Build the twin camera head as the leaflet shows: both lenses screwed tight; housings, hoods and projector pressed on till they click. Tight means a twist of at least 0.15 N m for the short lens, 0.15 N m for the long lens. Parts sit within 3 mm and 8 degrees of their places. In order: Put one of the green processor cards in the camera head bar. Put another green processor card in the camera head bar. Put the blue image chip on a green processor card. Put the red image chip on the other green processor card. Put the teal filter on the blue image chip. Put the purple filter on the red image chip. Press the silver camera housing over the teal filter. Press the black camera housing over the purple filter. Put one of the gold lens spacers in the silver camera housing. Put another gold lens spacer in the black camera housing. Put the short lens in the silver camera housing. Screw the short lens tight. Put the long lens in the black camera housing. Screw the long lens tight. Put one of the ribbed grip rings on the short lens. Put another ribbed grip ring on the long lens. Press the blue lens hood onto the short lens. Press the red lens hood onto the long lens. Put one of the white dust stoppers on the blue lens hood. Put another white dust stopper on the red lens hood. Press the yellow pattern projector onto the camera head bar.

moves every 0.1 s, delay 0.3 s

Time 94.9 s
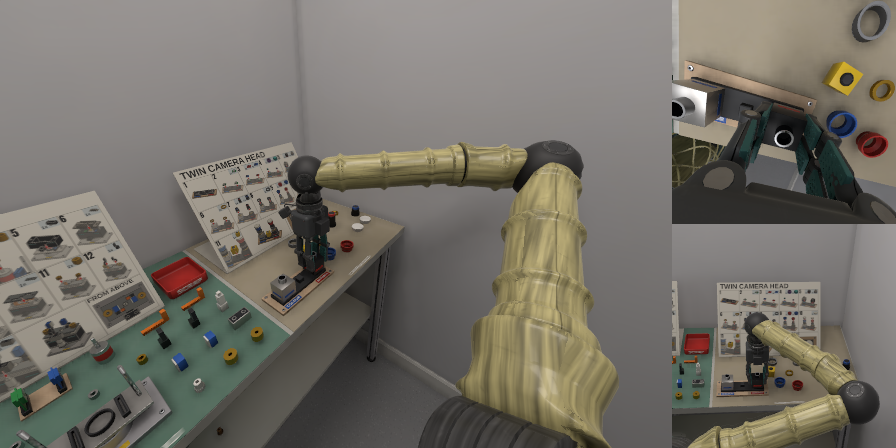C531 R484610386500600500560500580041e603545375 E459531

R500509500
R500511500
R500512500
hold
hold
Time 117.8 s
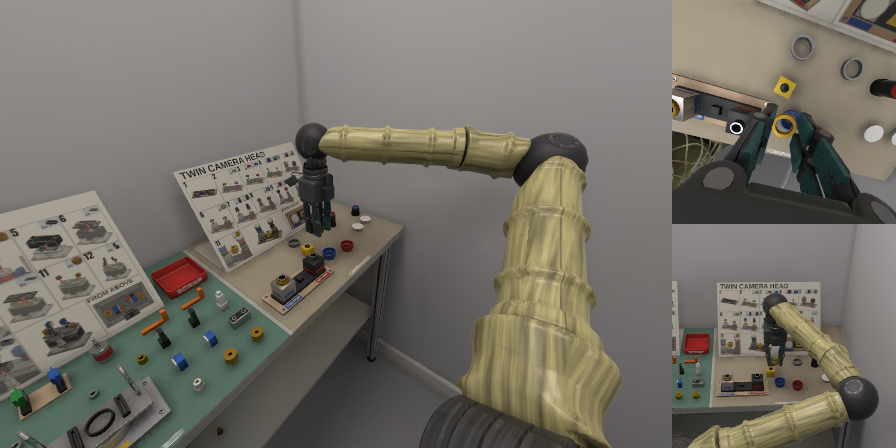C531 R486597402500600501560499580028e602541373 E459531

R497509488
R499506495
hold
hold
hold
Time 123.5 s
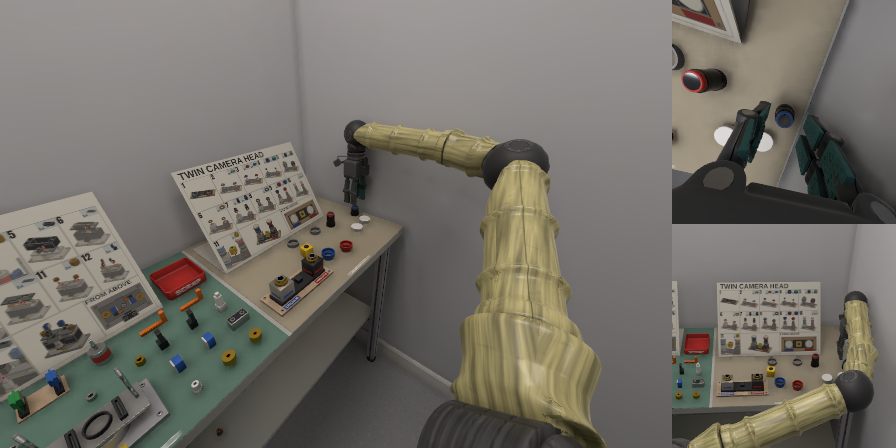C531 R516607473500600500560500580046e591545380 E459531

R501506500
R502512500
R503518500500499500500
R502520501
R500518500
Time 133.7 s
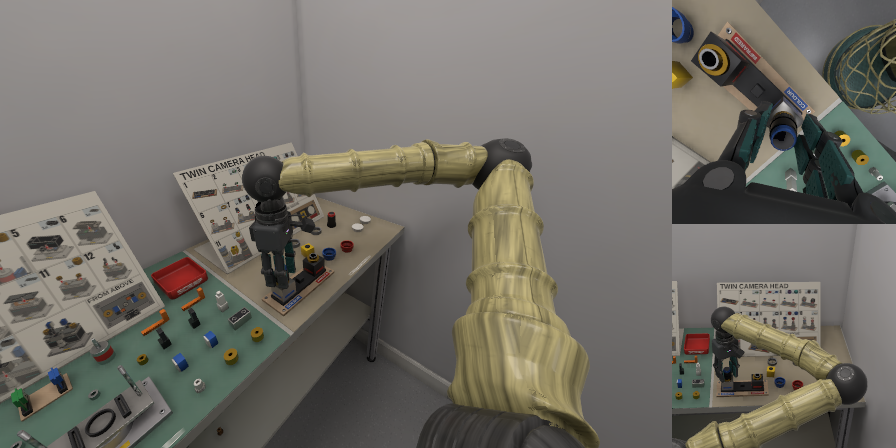C531 R468604364500600500484500401042e585546384 E459531

R500497500500522500500
R500499499500540500500e501496498
R500499499501549500500
R500499499501552500500e500494498
R500499499501552500500
R500499499500551500500
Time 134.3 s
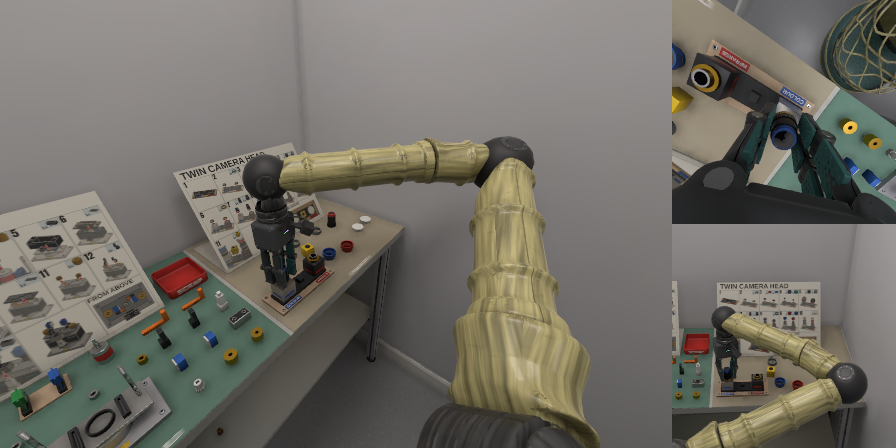C531 R468604364500600500463500407032e586544383 E459531

R500499499500552499500e499493498
R500499499500552499500
R500499499501551500500
R499498499501551500500e499492497
R499499499501552499500
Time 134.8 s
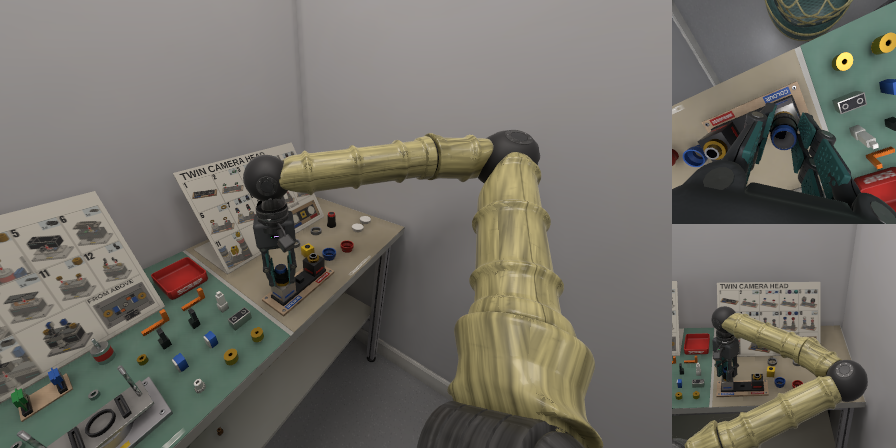C531 R468604364500600500401500487032e586541382 E459531

R499499499500552500500e499492497
R499498499500551500500
R499498499500551500500e499490496
R499499499501552500500e499490496
R499498499501552500500e499492497
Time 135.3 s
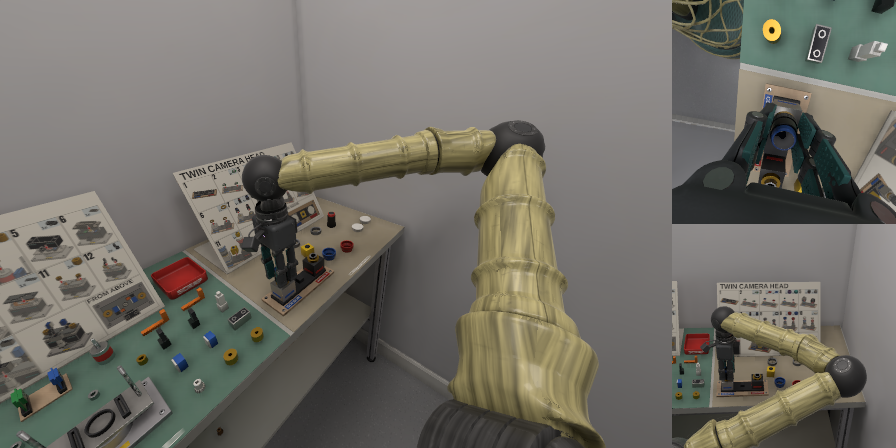C531 R468604364500600500426500567032e586536380 E459531

R499499499500551500500
R499499499500551500500e499489495
R499499499501552500500
R499499499501552500500e498489495
R499499499500551500500
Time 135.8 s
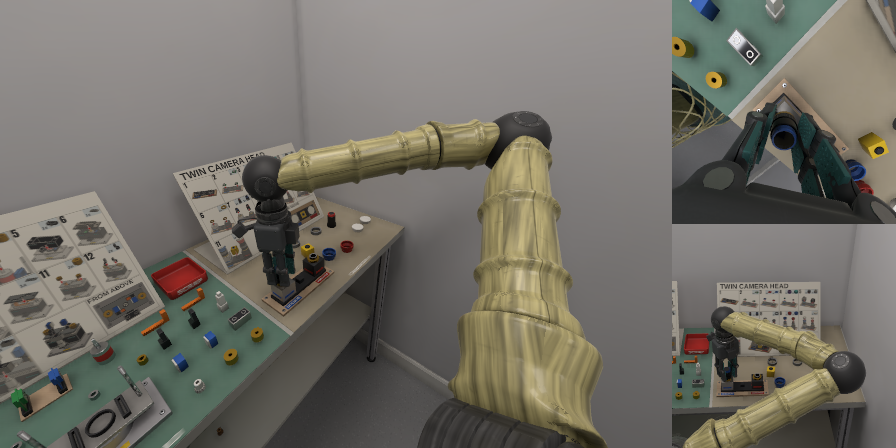C531 R468604364500600500522500598032e585531378 E459531

R499499499500549500500e499489495
R499499499501537500500
R499499499501523500508
R499498499500511500500
R500499499
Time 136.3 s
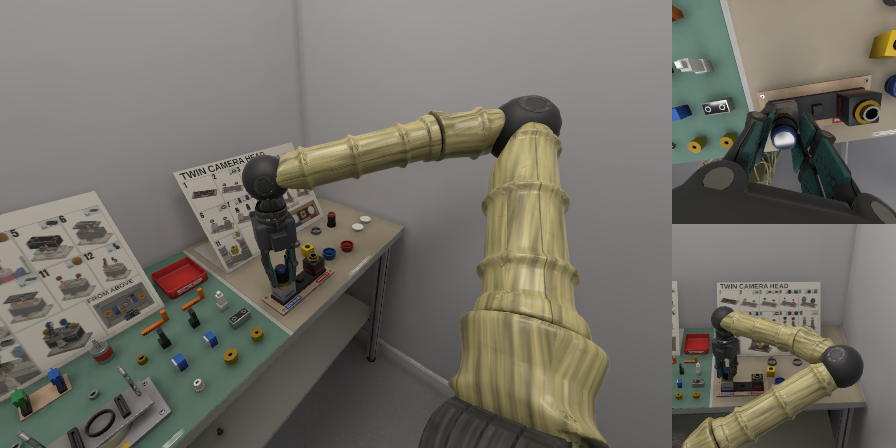C531 R468604364500600500592500538031e585525375 E459531

hold
R500500500500496500500
R499500500500478500500e501508504
R500500500500458500500
R501500500499449500500e502515507
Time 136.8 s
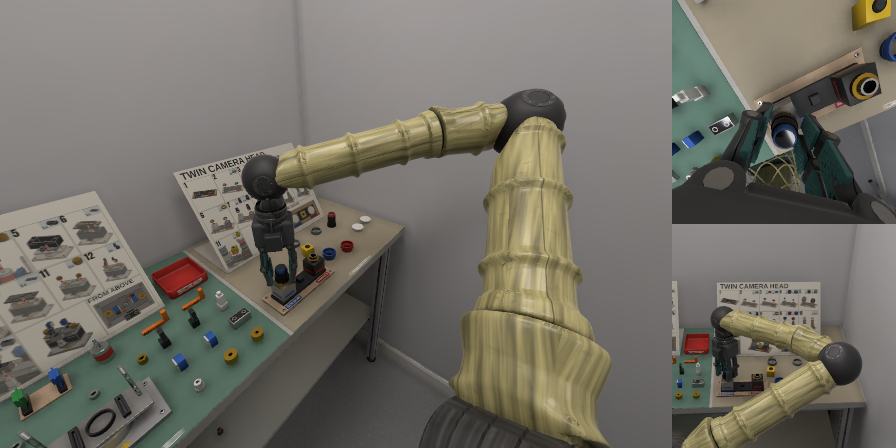C531 R468604364500600500598500518039e584523374 E459531

R500499499499447500500
R499500499500447500500e501512506
R499500500500447500500
R500500500499447500500e501512505
R500500500499447500500
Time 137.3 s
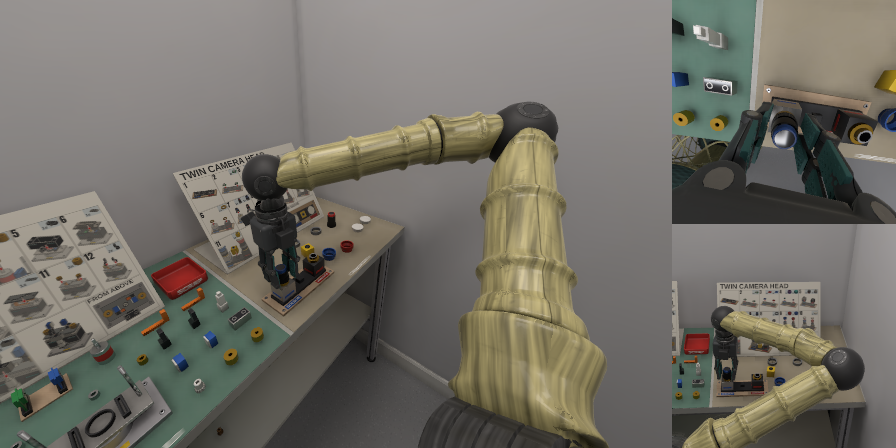C531 R468603364500600500563500578039e585528377 E459531

R500500500500447500500e501510504
R499500499500447500500
R500500499500447500500e500511504
R500500500499447500500
R500500500499447500500
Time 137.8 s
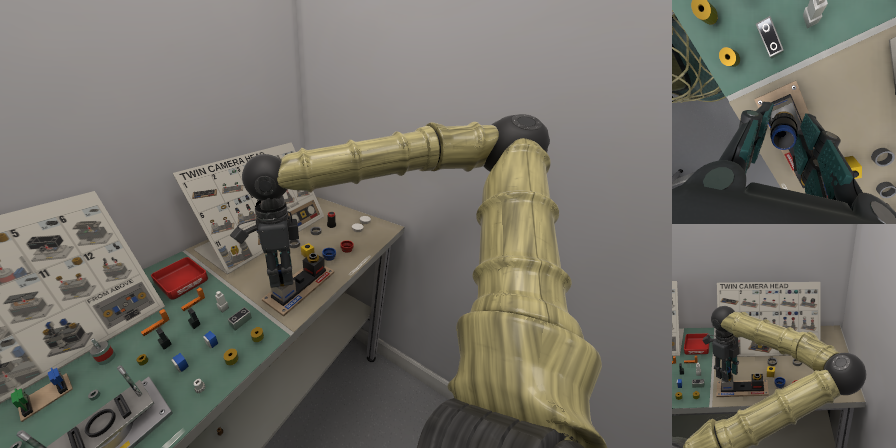C531 R468603364500600500469500595039e586534379 E459531

R499500499500448500500e500509504
R500500499500449500500
R500500500499449500500
R500499500499449500500e500508503
R500499499500450500500
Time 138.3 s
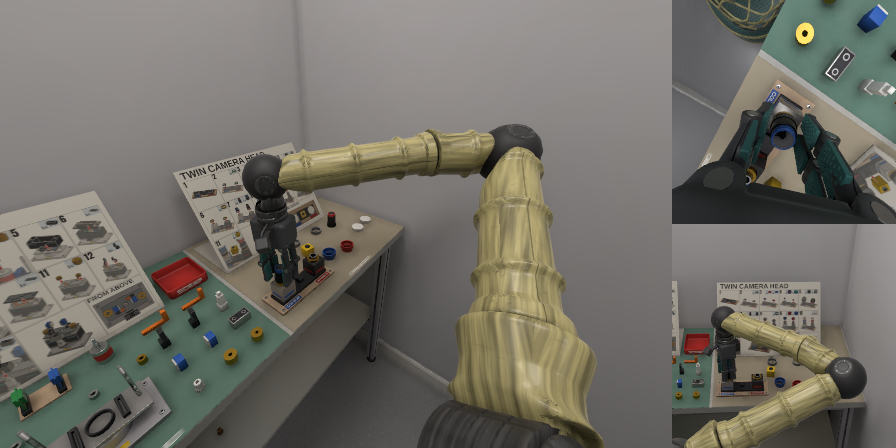C531 R468603364500600500403500526039e586539381 E459531

R500500500500450500500
R500500500499449500500e500508503
R499500499499449500500
R499501499499450500500
R500500499500463500500
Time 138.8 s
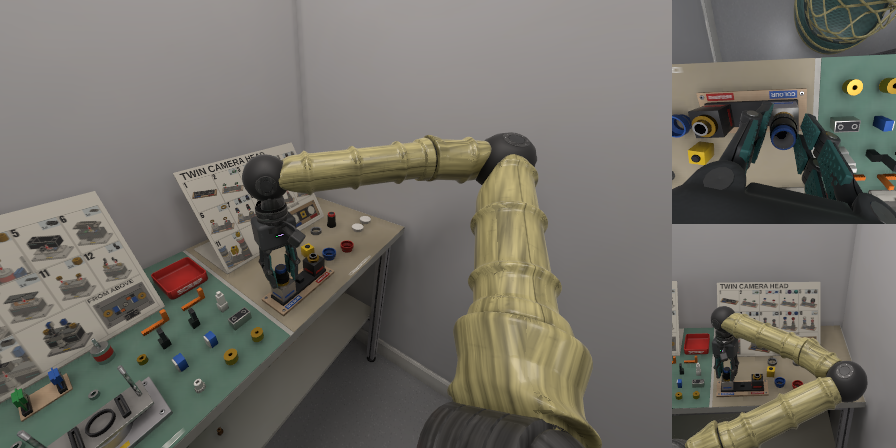C531 R468603364500600500423500437039e586543383 E459531

R500499500500483500500
hold
hold
R500500499500500500490
hold
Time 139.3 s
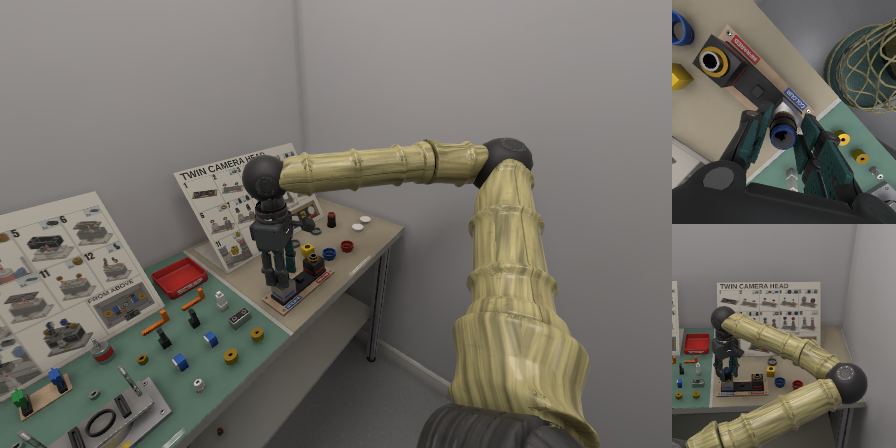C531 R468604364500600500484500401039e586545384 E459531

R499500499
hold
hold
R499501499500514500497e500503501
R499501499500534500500
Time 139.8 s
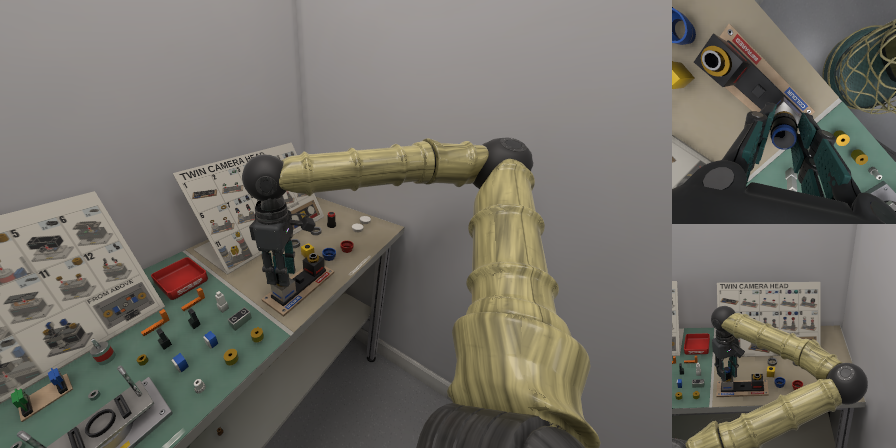C531 R468604364500600500484500401032e585545384 E459531

R499501499500547500500
R499501499501552500500e501494498
R499501499501553500500
R499501499500552500500
R499501499500552500500e500494498
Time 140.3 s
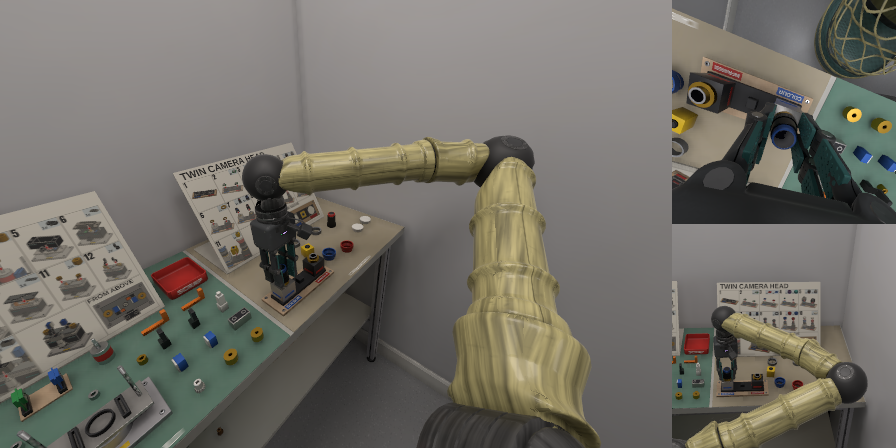C531 R468603364500600500438500422031e585544383 E459531

R499501499501552500500
R499500499501552500500
R499500499501552500500e500493497
R499500499501553500500
R499500499500553500500e500492497
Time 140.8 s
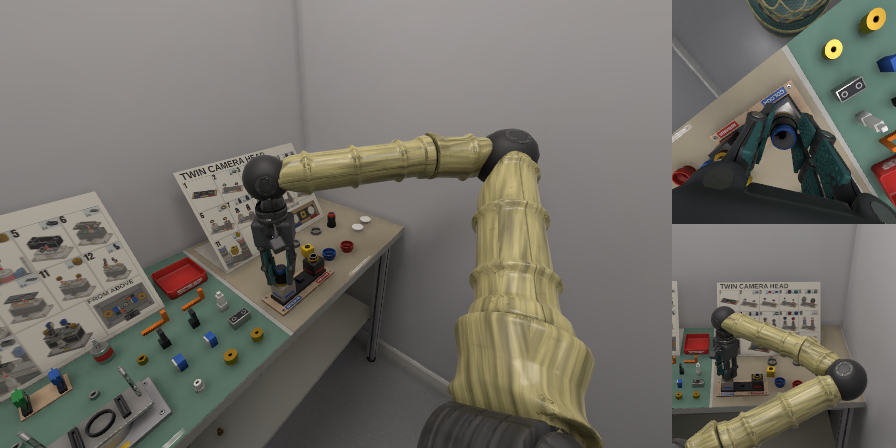C531 R468604364500600500400500507031e586540382 E459531

R499500499500552500500
R499500499501551500500e499492497
R499500499501552500500
R499500499500552500500e500492497
R499500499501552500500
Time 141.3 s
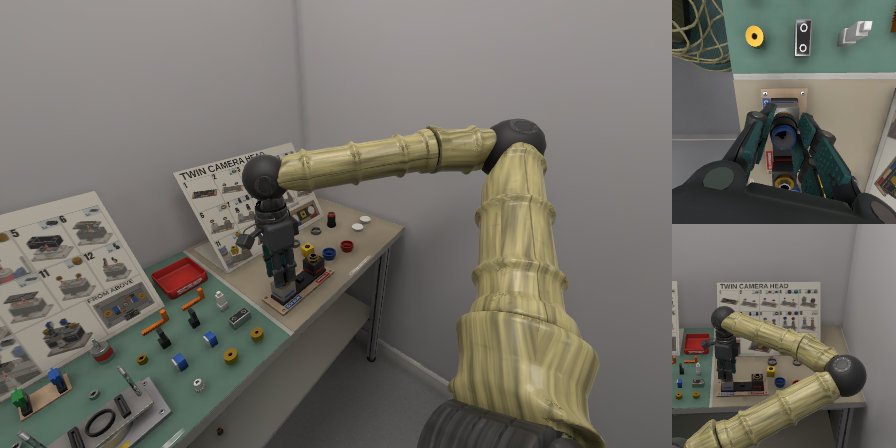C531 R468604364500600500450500586031e585536380 E459531

R499500499501551500500e499490496
R499500499501551500500
R499500499500552500500e499489495
R499500499501552500500
R499500498501551500500e499489495
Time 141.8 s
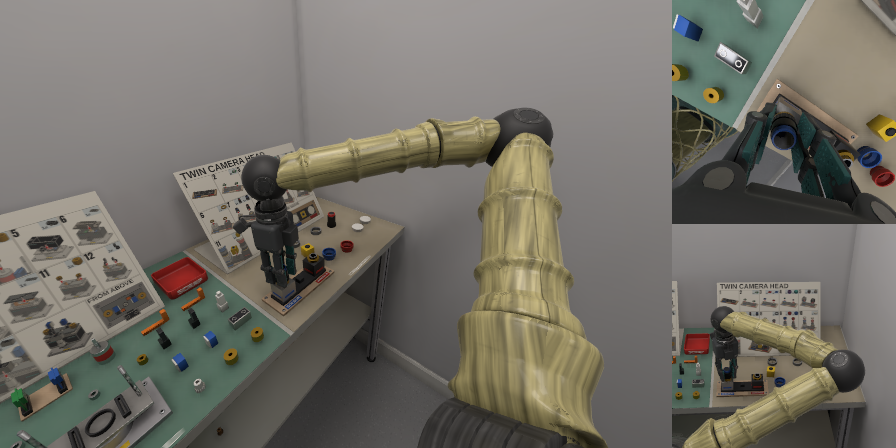C531 R468604364500600500542500591031e585530378 E459531

R499500498501542500500
R499500499500529501508
R499500499500516501500
R500500499
R500500500500487500500e500505503
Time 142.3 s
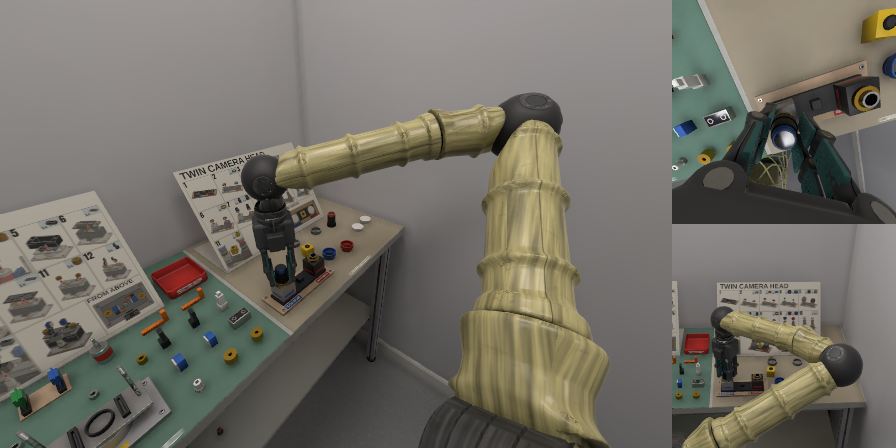C531 R468604364501600500596499526032e584524375 E459531

R500499500500464500500
R500500500499451499500e501513507
R500500499499447499500
R499500500500447500500e501514506
R500499499500447500500
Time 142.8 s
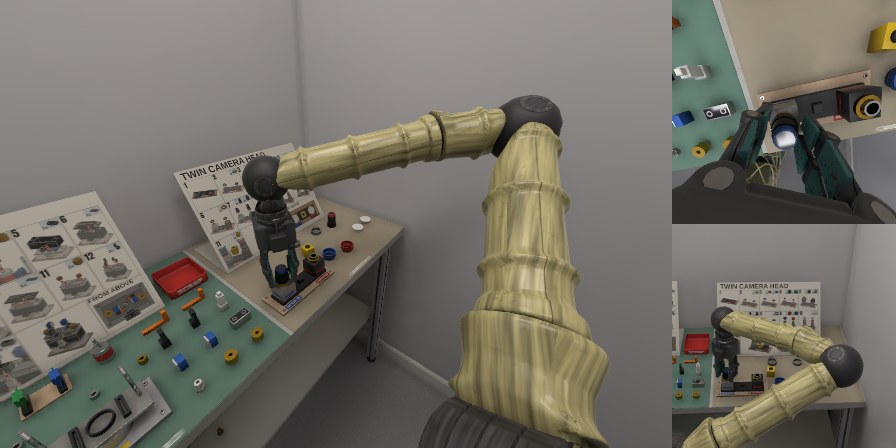C531 R468604364500600500591500541040e585525375 E459531

R500500499499447500500
R500500500499447500500e501512505
R500500500499447500500
R500500500500447500500
R499500499500447500500e501511505
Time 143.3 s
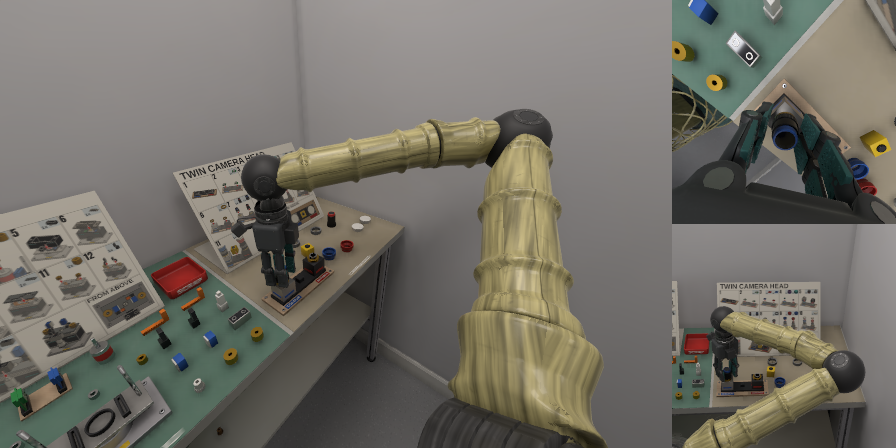C531 R468603364500600500506500600040e585531378 E459531

R499500499499447500500
R500501500499447500500
R500500500500448500500
R500499499500449500500e501510504
R500499499499449500500
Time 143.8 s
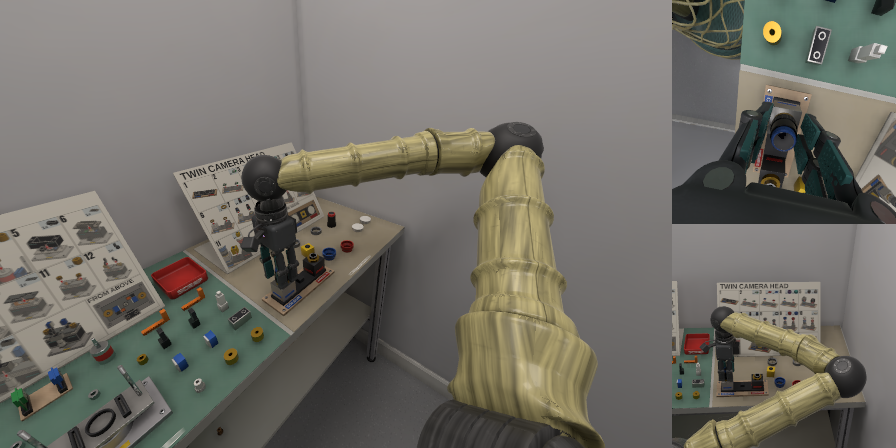C531 R468604364500600500419500559040e585537381 E459531

R500501500499449500500
R499500500499449500500
R499499499500449500500e500509503
R500500500500450500500
R501501500499450500500
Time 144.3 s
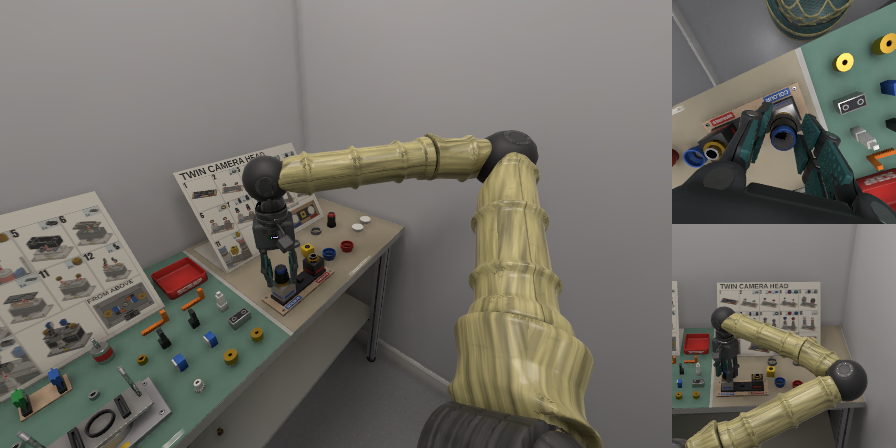C531 R468604364500600500405500468040e586541382 E459531

R500500499499449500500
R499499499499455500500e500507503
R499499500500474500500
hold
hold
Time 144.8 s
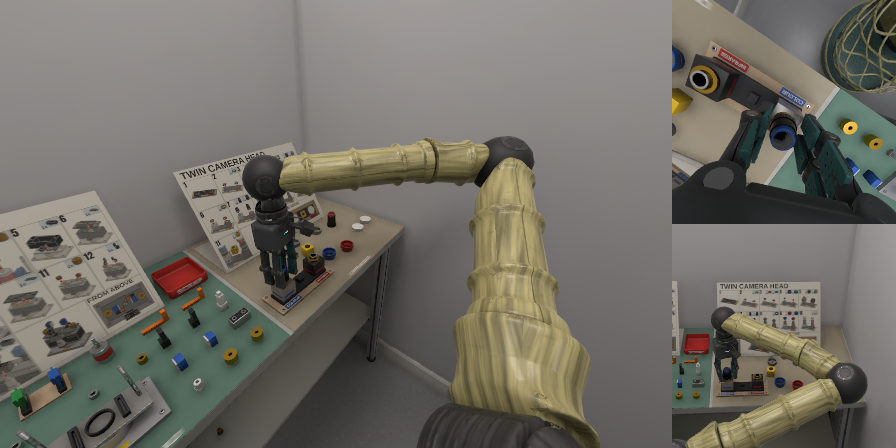C531 R468604364500600500470500405040e586544383 E459531

R500499499500501500489
hold
hold
hold
hold
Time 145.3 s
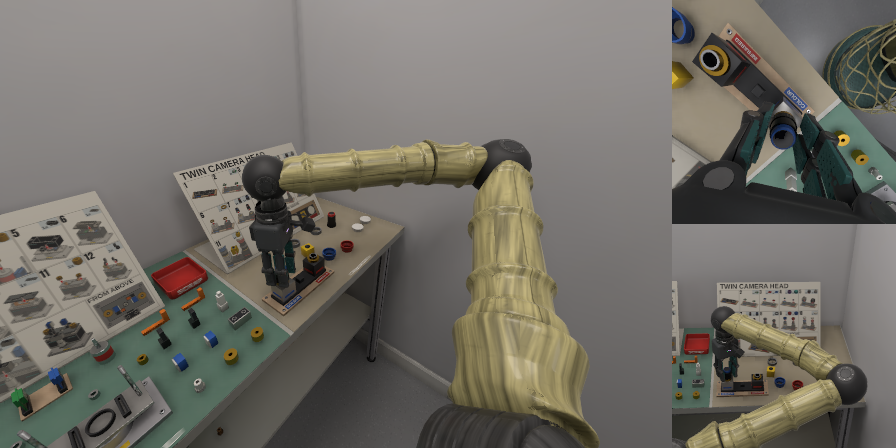C531 R468604364500600500484500401032e585546384 E459531

R500500499500515500500
R500500499500536500500
R500500499500548500500e501495498
R500500499501552500500
R500500499501552500500e500494498
R500500499500552500500
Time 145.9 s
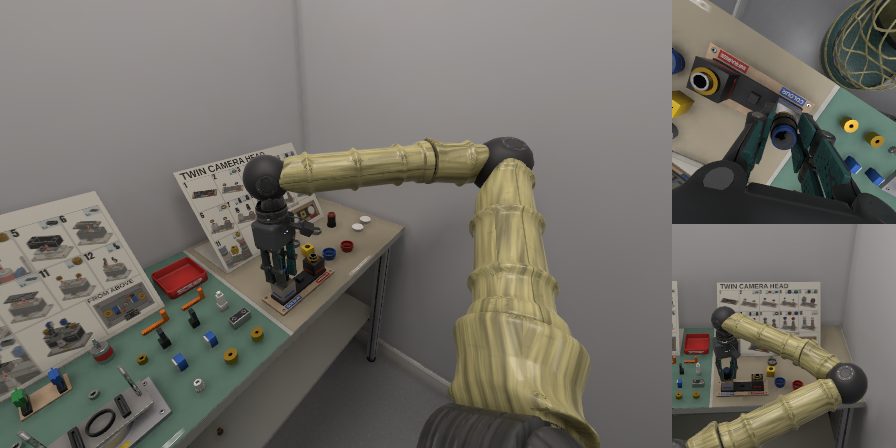C531 R468604364500600500460500408031e586545383 E459531

R500500499500551500500
R500500499500551499500e499493498
R500500499501552499500
R500499499501552500500e499493497
R500499499501551500500
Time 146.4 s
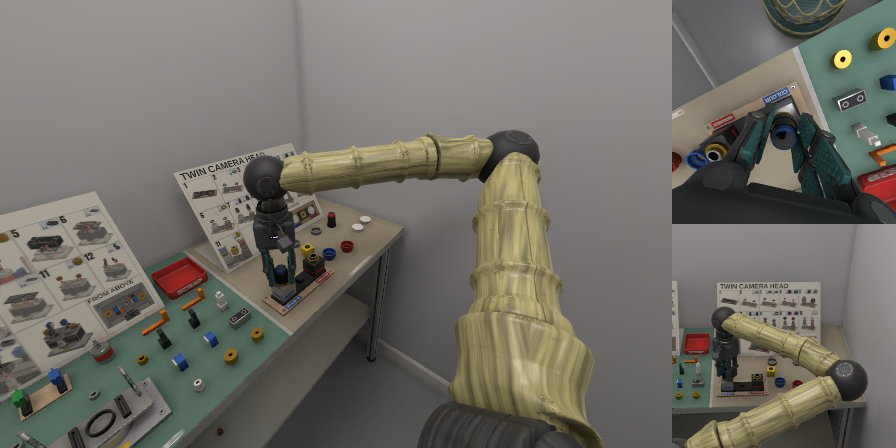C531 R468604364499600500400499490031e586541382 E459531

R500499499500551500500e499493497
R500499499500552500500
R500499499500552500500e499492497
R500499499501552500500
R500499499501551499500e498491497
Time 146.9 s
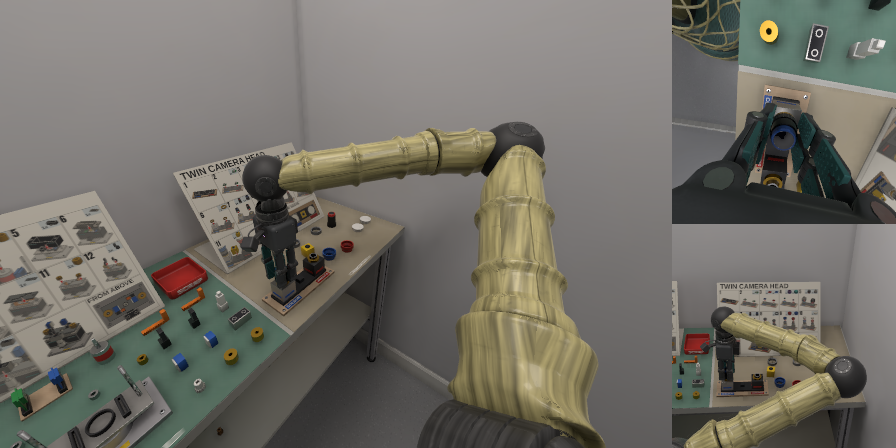C531 R468604364500600500435500576031e586537380 E459531

R500499499500551500500
R500499499500552500500
R500499498501552500500e498488495
R500499498501551499500
R500499499500551500500e498489495
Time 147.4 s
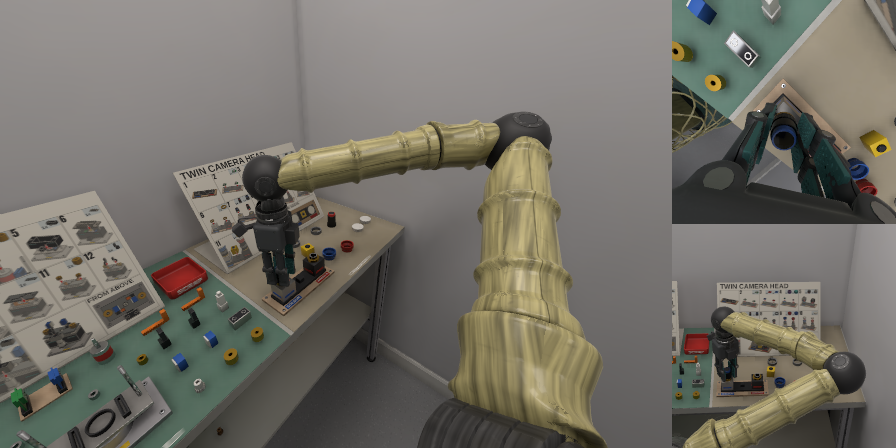C531 R468604364500600500526500597031e586532378 E459531

R500499499500551500500
R500499499500542500500e498491496
R500499499500528500508
R500499499500514500500
hold
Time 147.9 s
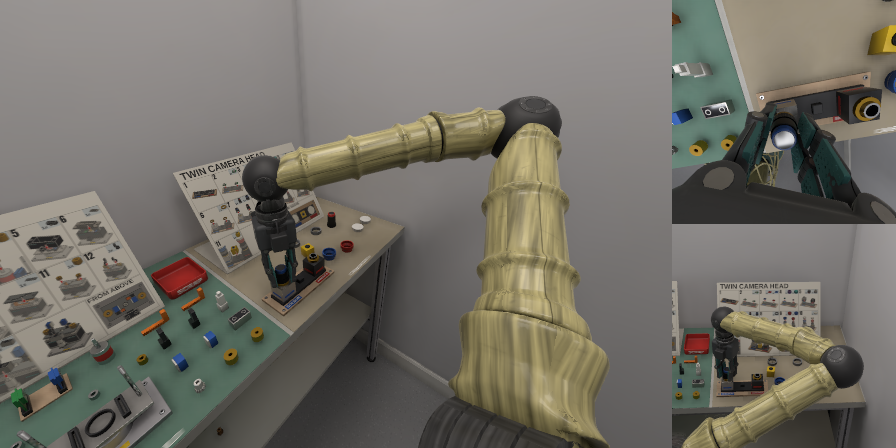C531 R468604364500600500593500536031e585526375 E459531

R499500499
hold
R500500500500484500500
R500499500500463500500e501511505
R500499500500450500500
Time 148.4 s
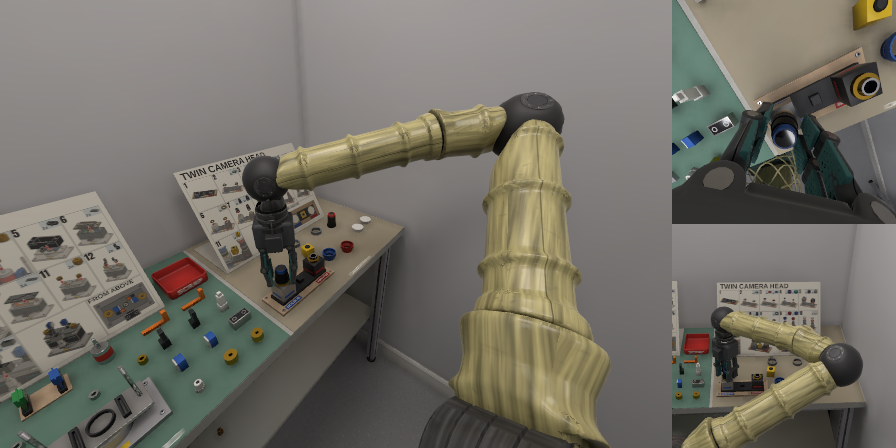C531 R468604364500600500598500518039e585524375 E459531

R499500500499447500500e501513506
R500500499499447500500
R500500499500447500500e501512505
R500500499500447500500
R499500500500447500500e500511505
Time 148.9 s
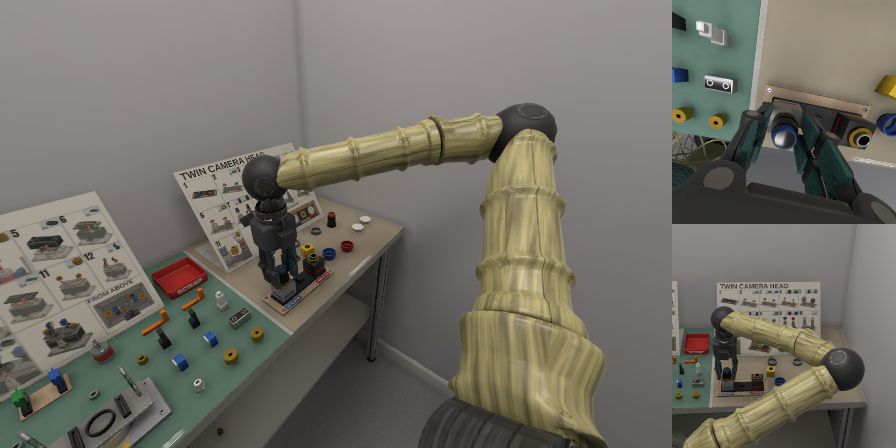C531 R468604364500600500559500580039e585528377 E459531

R499500500500447500500
R500500500499447500500e500510504
R500500499499447500500
R500500499500447500500e500511504
R500500499500447500500
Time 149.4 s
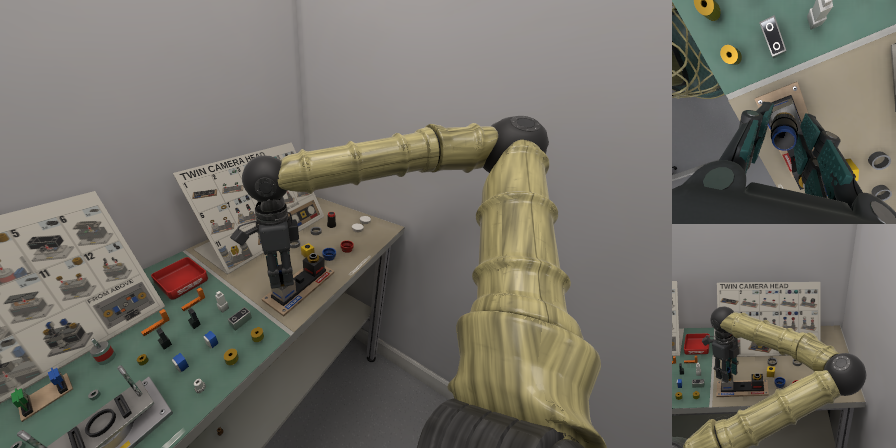C531 R468604364500600500474499597039e586534379 E459531

R500500500499448500500
R500499500500449500500e500509503
R500500500500449500500
R500500500499449500500
R499500500499449500500e500507503
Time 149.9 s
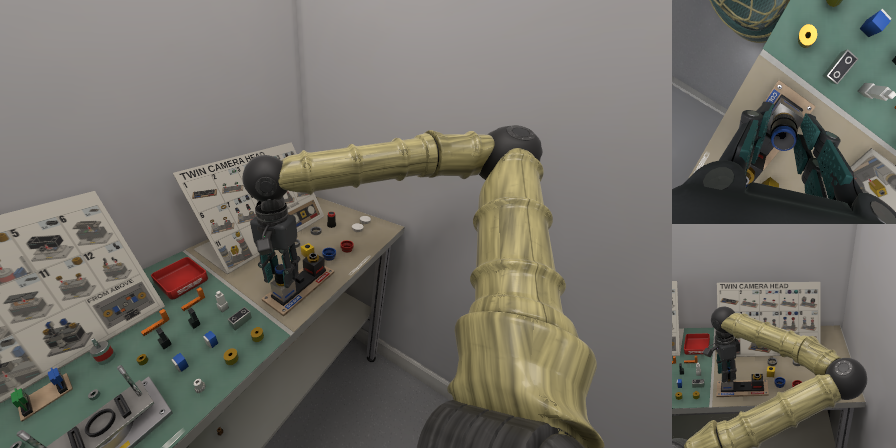C531 R468604364500600500403500523039e586539381 E459531

R499500499500449500500
R500500499500450500500
R500499499499450500500e500508503
R500500500499449500500
R499501500500457500500
